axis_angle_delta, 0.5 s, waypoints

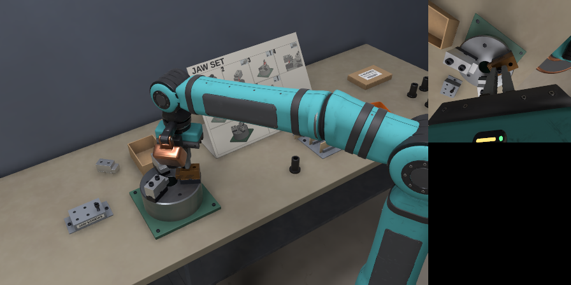R 579 90 147, 0 0 -100, -88 -47 0, 11. Camera -68 611 858, 56 -55 -62, -74 -67 -7

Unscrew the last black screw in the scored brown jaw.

position: 0.0 0.0 0.0; rotation: 0.00 0.01 1.00 51.3; gripper: 2.5
